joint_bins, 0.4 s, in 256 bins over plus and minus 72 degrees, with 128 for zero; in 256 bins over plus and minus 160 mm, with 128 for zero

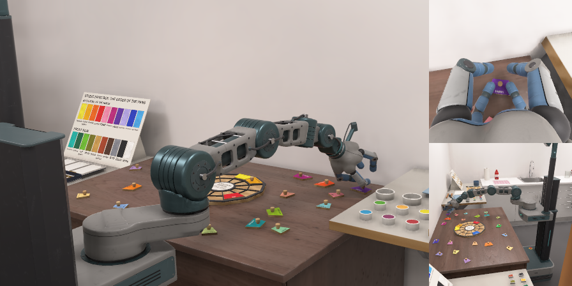R joints 35 -33 77 30 7 21 138, 944 -157 910, 77 -14 -62, -55 -62 -56, 43, tips 0 -32 157, 31 0 158, 0 31 158, -31 0 158. Torso joints 588. Base. Camera -790 -1042 1508, 73 63 -25, 64 -76 -5

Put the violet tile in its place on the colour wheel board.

122 136 133 125 126 126 128 50 128 132 129 125 128 128 128 126 129 131 128 129 128 128 128 128
